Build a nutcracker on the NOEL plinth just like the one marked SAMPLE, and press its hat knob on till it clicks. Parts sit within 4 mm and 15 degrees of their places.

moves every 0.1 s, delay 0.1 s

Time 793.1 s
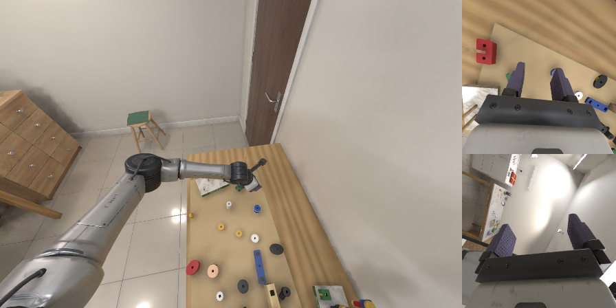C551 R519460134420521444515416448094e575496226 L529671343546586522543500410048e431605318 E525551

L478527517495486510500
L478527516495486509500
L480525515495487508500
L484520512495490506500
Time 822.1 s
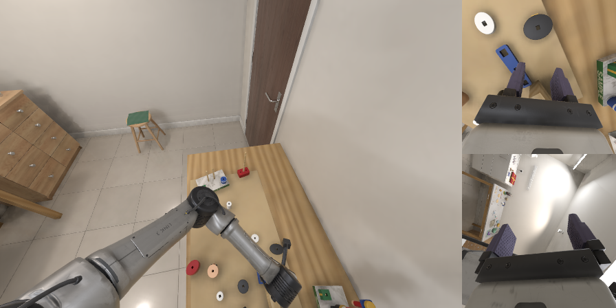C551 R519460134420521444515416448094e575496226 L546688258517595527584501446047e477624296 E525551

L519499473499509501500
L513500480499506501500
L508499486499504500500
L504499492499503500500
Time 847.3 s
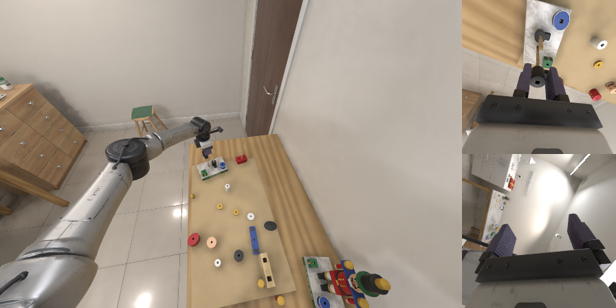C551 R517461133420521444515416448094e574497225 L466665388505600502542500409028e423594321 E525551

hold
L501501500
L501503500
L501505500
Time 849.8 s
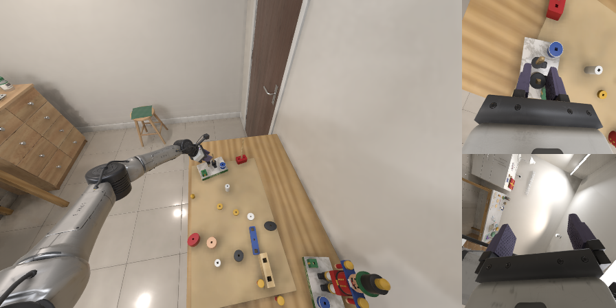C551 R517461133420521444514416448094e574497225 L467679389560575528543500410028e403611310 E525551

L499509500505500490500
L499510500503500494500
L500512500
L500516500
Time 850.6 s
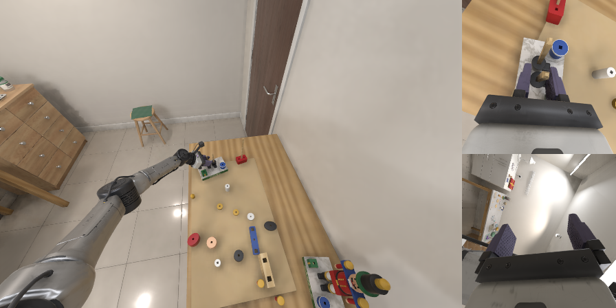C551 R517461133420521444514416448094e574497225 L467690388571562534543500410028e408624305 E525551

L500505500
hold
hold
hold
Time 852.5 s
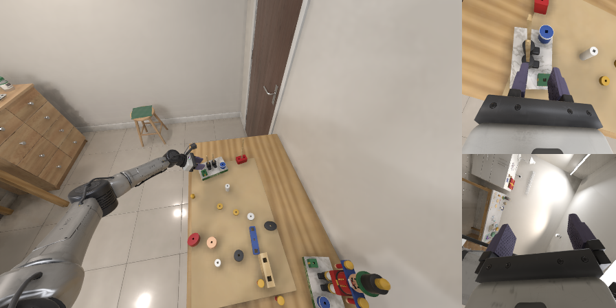C551 R517461133420521444515416448094e574497225 L459681378574563525532500405040e390618300 E525551

L509476468500519500500
L512477467500519500500
L514477469499519500500
L515476472499519501500
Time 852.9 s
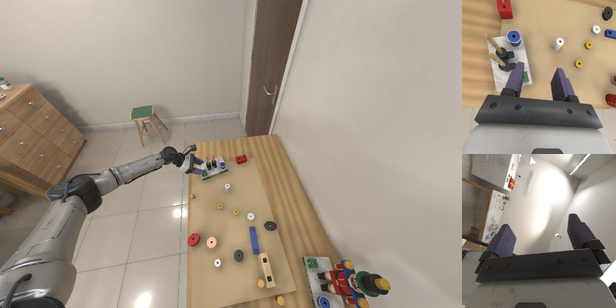C551 R517461133420521444515416448094e574497225 L462671364577564504505501400050e383611299 E525551

L517476472500519501500
L517477471500519500500
L515479469500519500500
L514479469500519501500
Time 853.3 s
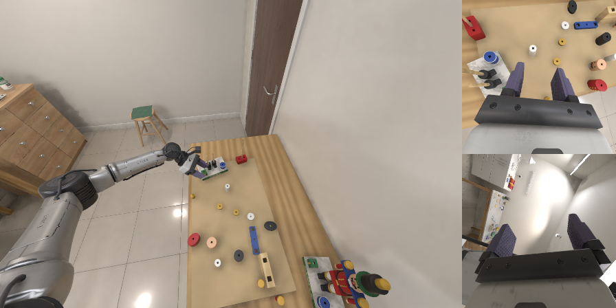C551 R517461133420521444515416448094e574497225 L468661351574565483478500403050e382607301 E525551

L514478469500519501500
L515478469500519500500
L515478468500519500500
L513480470500518500500
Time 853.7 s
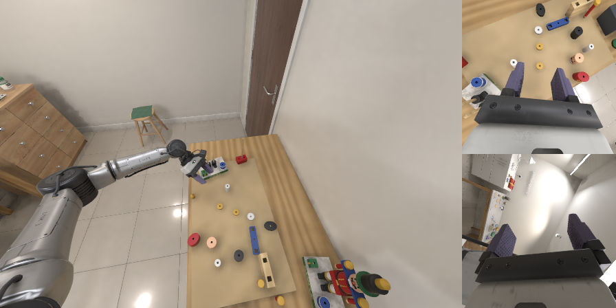C551 R517461133420521444515416448094e574497225 L474651337566566463451500413050e383604303 E525551

L512482473500516501500
L510485479500513501500
L508489485500510500500
L505493490500506500500
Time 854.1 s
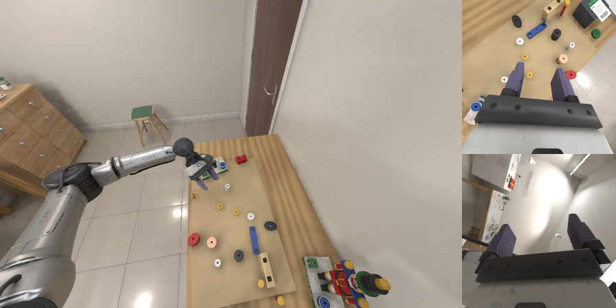C551 R518461133420521444515416448094e574497225 L479644325555567449432500427050e386603305 E525551

L503496494499504500500
L501497497
hold
hold
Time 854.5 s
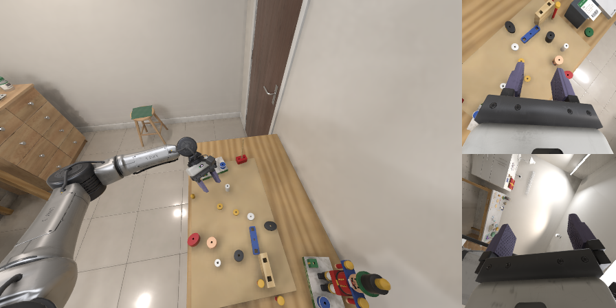C551 R518461133420521444514416448094e574497225 L481641322551566445427500432050e387603306 E525551

hold
B501500500
B507504500
L501500500 B518512499
B530521499
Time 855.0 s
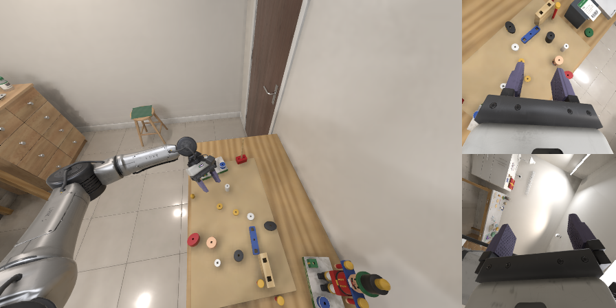C551 R517461133420521444514416448094e573497226 L481641322551566445427500432050e387603307 E525551

L499498504501500500500 B540528498
L499499502 B546531498
B548532498
B546532498
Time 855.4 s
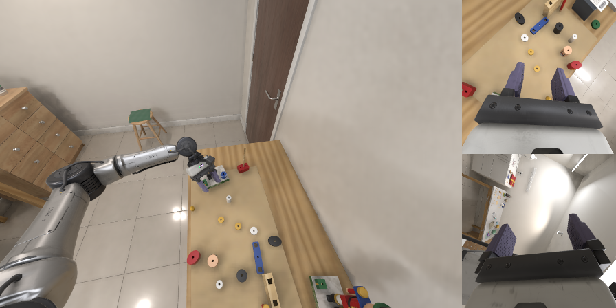C551 R516461136420521444514416448094e572497228 L480641325551567446427500432050e386602309 E525551

B540529498
B532522499
B521514500
B509506500
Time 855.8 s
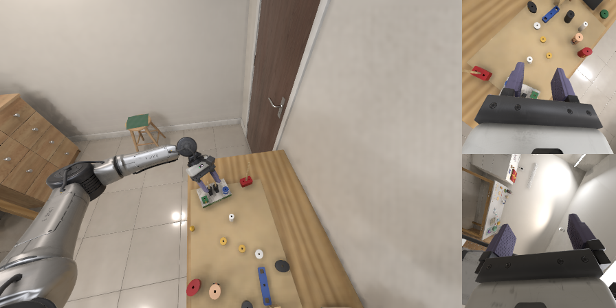C552 R518461128419521445514416448094e575496219 L483640318551567445426500432050e389602302 E525551

hold
hold
hold
hold
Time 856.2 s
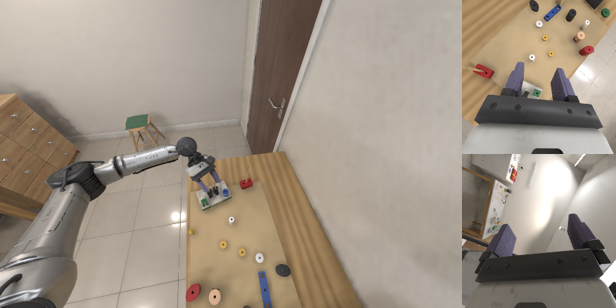C550 R517462130420521444514416448094e574498222 L481642319551566445427500432050e387604303 E525551

hold
hold
L502503497500502500500
L504506494500504500500
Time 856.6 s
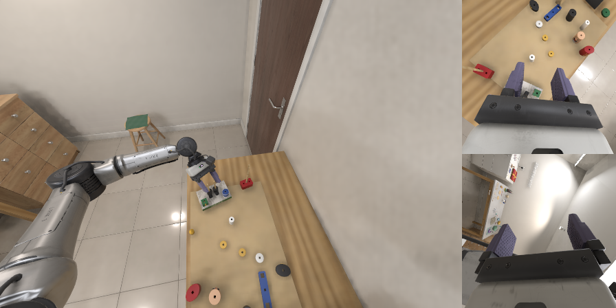C550 R517462130420521444514416448094e574498222 L481642319551567445427500432050e387604304 E525551

L506509490500507500500
L508511487501509500500
L510516482501512500500
L511520478500515500500
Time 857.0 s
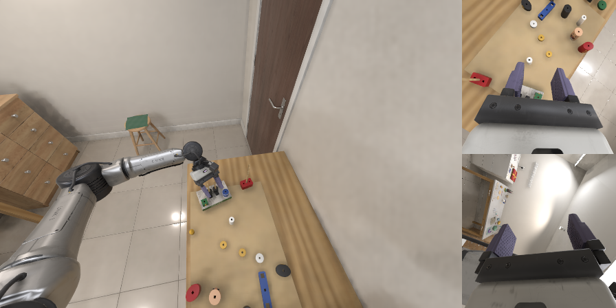C550 R517462130420521444514416448094e574498222 L484646314544567440419501441050e391606304 E525551

L513523476500516501500
L514524475501517501500
L514525474501518500500
L514525473501518500500
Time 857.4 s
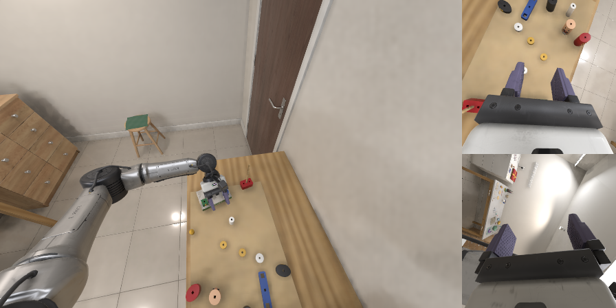C550 R517462130420521444514416448094e574498222 L490657303527568432407500463050e400612306 E525551

L515525473501518500500
L515526474501518500500
L515525475501518500500
L516524476501517500500
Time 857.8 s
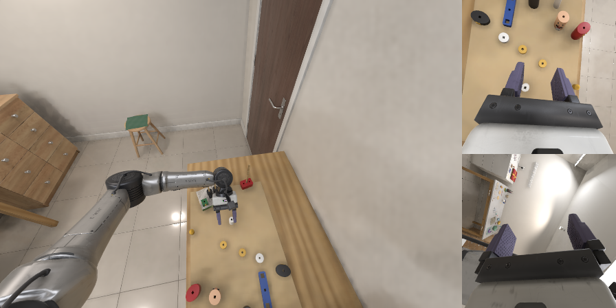C550 R517462130420521444514416448094e574498222 L496668292508568428400501490050e413619307 E525551

L515524476501517500500
L513525476501518500500
L513526475501518500500
L513526475501518500500
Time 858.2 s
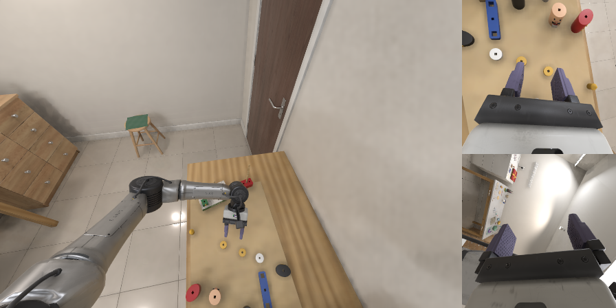C550 R517462130420521444514416448094e574498222 L502679281488569429402501518050e427626305 E525551

L513523476501516500500
L512520478501515500500
L510516483501513500500
L508512488501510500500
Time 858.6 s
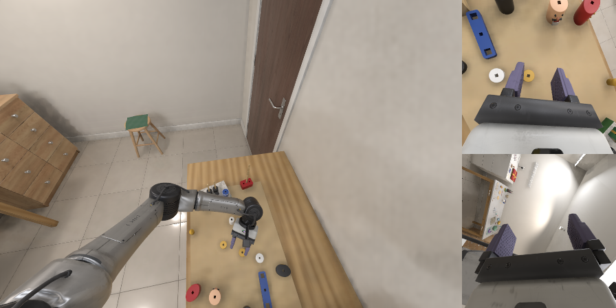C550 R517462130420521444514416448094e574498222 L508689271471570435409501541050e442631301 E525551

L505508492500507500500
L503506495500504500500
L502503497
hold
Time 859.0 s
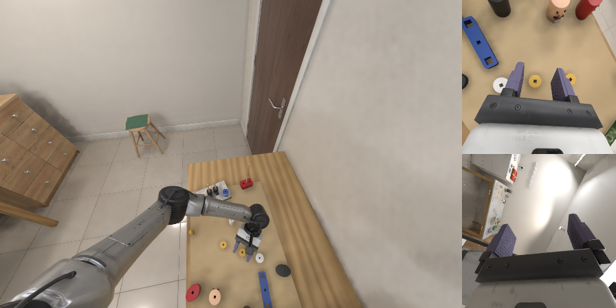C550 R517462130420521444514416448094e574498222 L510692268465570438413500549050e449633299 E525551

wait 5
L500500499
hold
hold
hold
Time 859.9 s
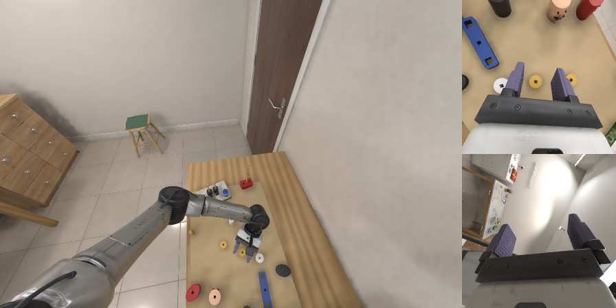C550 R517462130420521444514416448094e574498222 L510693267465570438413500549050e449633298 E525551

L501505502500498500500
L501510503500496500500
L500516503500495500500
L499520502500496500500
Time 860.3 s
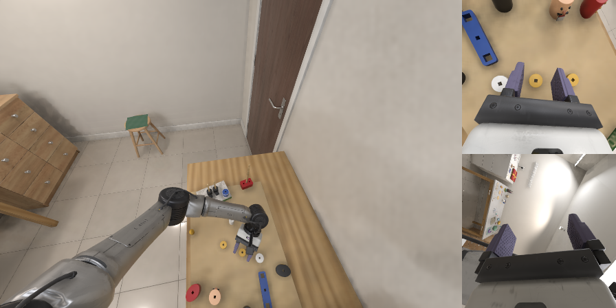C550 R517462130420521444514416448094e574498222 L511695268468570437411500546050e449633298 E525551

L500520501
L501517500
L501512500
L501506500
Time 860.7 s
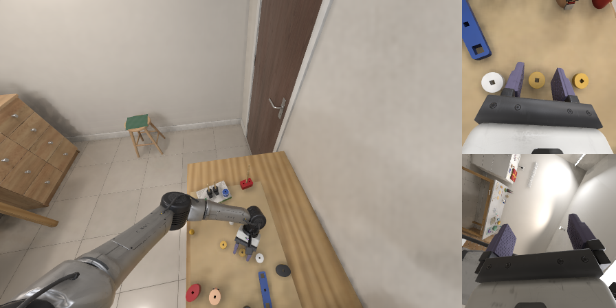C550 R517462130420521444514416448094e574498222 L511704269469570436410500543050e450636295 E525551

L501502500
hold
L500500500500500499476
hold
